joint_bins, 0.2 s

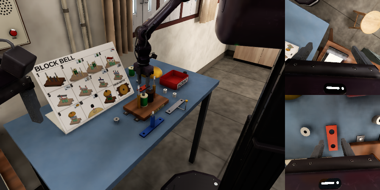R joints 66 47 -112 79 -49 -9 56, 444 -298 854, 0 0 -100, -92 40 0, 48. L joints -32 124 12 100 -60 24 120, 451 441 1158, 0 0 -100, 0 100 0, 110. Torso joints 920. Base. Camera 180 572 1382, 25 -79 -56, -96 -29 0

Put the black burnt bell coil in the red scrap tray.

142 142 135 157 108 121 139 134 128 128 128 128 128 128 128 255 128 128 128 128
